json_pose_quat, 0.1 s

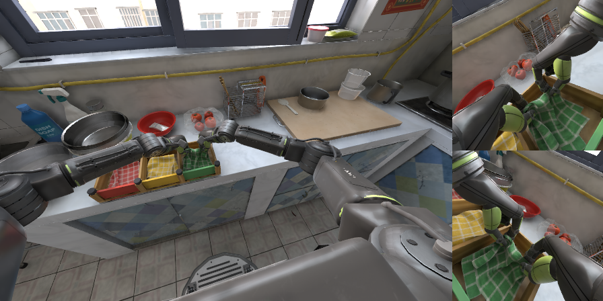R 594 -44 72, 3 23 -97, 93 35 11, 0, tips 20 45 122, 21 59 126, 8 53 124, -10 43 56, -22 42 51. L 592 39 73, 3 -23 -97, -93 34 -11, 0, tips 23 -48 121, 17 -60 126, 6 -46 120, -10 -43 56, -22 -42 51. Base. Head -15 48. Camera 100 -20 603, 64 -17 -74, -26 -97 0
{"right": {"position": [0.594, -0.044, 0.072], "rotation": [0.051, -0.562, -0.819, -0.103], "gripper": 0.000, "thumb": [0.020, 0.045, 0.122], "index": [0.021, 0.059, 0.126], "middle": [0.008, 0.053, 0.124], "ring": [-0.010, 0.043, 0.056], "little": [-0.022, 0.042, 0.051]}, "left": {"position": [0.592, 0.039, 0.073], "rotation": [0.051, 0.565, -0.817, 0.103], "gripper": 0.000, "thumb": [0.023, -0.048, 0.121], "index": [0.017, -0.060, 0.126], "middle": [0.006, -0.046, 0.120], "ring": [-0.010, -0.043, 0.056], "little": [-0.022, -0.042, 0.051]}, "base": [0.000, 0.000, 0.000], "head": [-0.262, 0.837]}

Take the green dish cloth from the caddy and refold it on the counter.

{"right": {"position": [0.594, -0.044, 0.071], "thumb": [0.018, 0.064, 0.113], "index": [0.021, 0.043, 0.120], "middle": [0.005, 0.044, 0.119], "ring": [-0.010, 0.042, 0.058], "little": [-0.022, 0.042, 0.053]}, "left": {"position": [0.592, 0.039, 0.074], "thumb": [0.020, -0.071, 0.108], "index": [0.020, -0.037, 0.117], "middle": [0.005, -0.040, 0.117], "ring": [-0.011, -0.043, 0.056], "little": [-0.021, -0.041, 0.052]}, "head": [-0.264, 0.837]}
